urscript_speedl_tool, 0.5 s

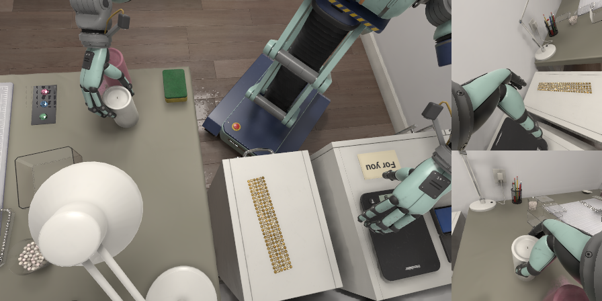R -181 626 323, 43 87 -26, -53 1 -85, 58, tips 15 11 124, 21 83 125, 3 85 125, -12 81 121. L 391 503 79, 0 100 0, 59 0 81, 96, tips 15 12 123, 21 -106 124, 4 -106 125, -13 -107 122. Camera 718, 13 94 31, 99 -14 0

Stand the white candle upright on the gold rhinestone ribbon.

speedl(in_tool([0.047, 0.000, -0.077, -0.02, 0.00, 0.01]), a=5) # right
rq_move(141) # right
set_thumb([0.000, 0.000, 0.000]) # right
set_index([0.000, 0.000, 0.000]) # right
set_middle([0.000, 0.000, 0.000]) # right
set_ring([0.000, 0.000, 0.000]) # right
speedl(in_tool([0.000, 0.000, 0.000, 0.00, 0.00, 0.00]), a=5) # left
rq_move(0) # left
set_thumb([0.000, 0.000, 0.000]) # left
set_index([0.000, 0.000, 0.000]) # left
set_middle([0.000, 0.000, 0.000]) # left
set_ring([0.000, 0.000, 0.000]) # left
